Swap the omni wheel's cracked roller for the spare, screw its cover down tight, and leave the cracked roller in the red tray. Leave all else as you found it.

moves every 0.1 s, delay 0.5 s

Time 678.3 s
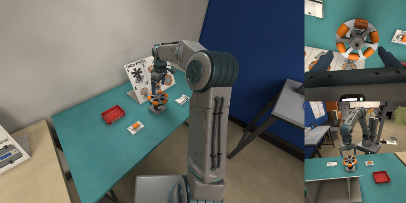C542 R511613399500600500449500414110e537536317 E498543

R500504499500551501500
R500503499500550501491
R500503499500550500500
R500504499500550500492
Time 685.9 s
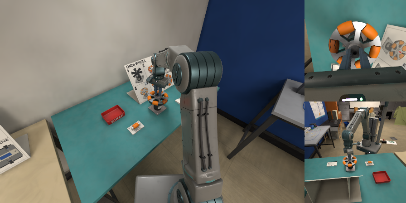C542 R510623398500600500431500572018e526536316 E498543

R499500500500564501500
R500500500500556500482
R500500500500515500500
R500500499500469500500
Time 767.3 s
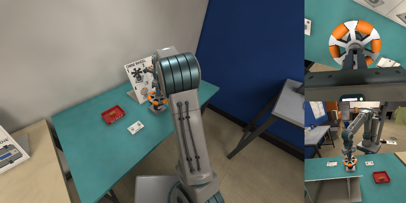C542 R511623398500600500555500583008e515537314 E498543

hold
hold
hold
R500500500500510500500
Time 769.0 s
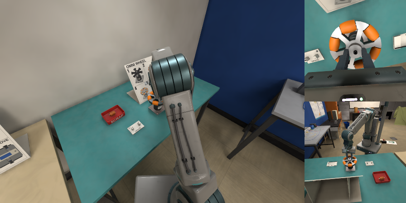C542 R511623398500600500585500552030e512538314 E498543

R513491511518476504500
R517495514518476502500
R518495513519476500500
R519495513520476499500
R518496513519479498500
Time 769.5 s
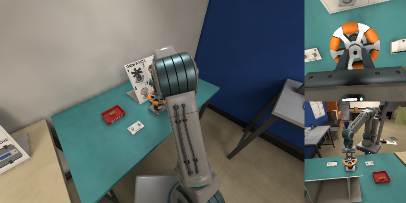C542 R511620399496599511575496566030e517534308 E498543

R512497509512486498503
R504499503505494499500
hold
hold
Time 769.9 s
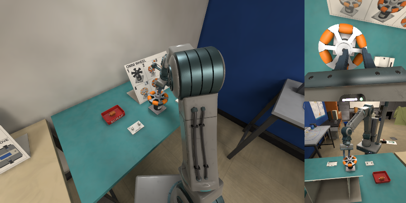C542 R517618405486594532550478584033e526529303 E498543

hold
hold
hold
R509499501503482492500
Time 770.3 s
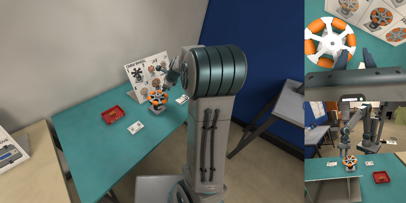C543 R521617407481588543535465587036e529528302 E498543

R518498503506464483500
R524498504507455478500
R523498503507454478500
R522498503507453479500
R523498502507453480500
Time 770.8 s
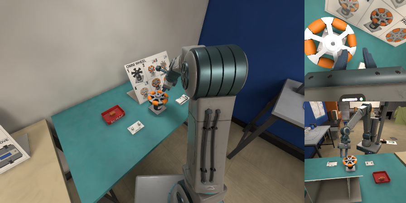C542 R521617407481588543534465587036e530528302 E498543

R523498503507453480500
R523498503508453480500
R523498503508452480500
R523498503507452481500
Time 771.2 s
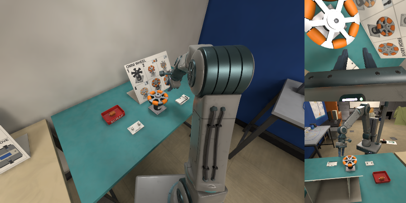C542 R530616409481590540467456583036e536529304 E498543

R522499503507452481500
R522501503508452482500
R521504503508452483500
R520507503507452483497
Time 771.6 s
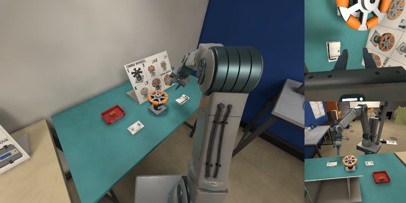C543 R539616410481591537414466538036e541530307 E498543

R518514502507452483500
R516518502508451483500
R514524501508451484500
R513527502508451485497
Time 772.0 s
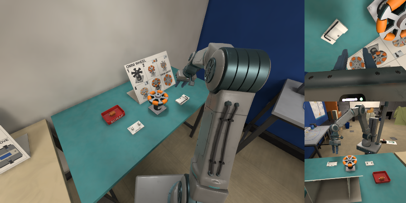C542 R548615411480592533405490472036e548532309 E498543

R513530502508451485500
R513530501508451486500
R512532501508451486500
R511533501507453487500
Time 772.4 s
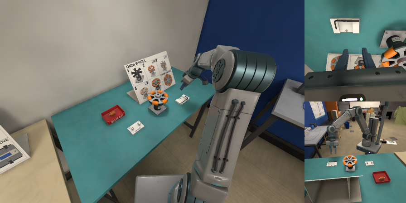C542 R555621412480594529444514418033e555536313 E498543

R508533501506460489500
R505531501505469492500
R502520500503483496500
R501508500502494498500
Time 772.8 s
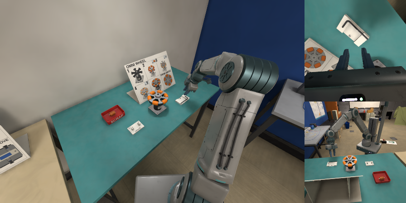C542 R560633412480594526512529405030e564541318 E498543

hold
R500499500500500500500
R500500500
R500500500
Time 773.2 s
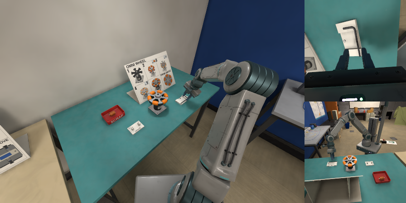C543 R563646413480595523561531427030e571548322 E498543

R499505500500500500481
R498514503
R497520504
R497517504
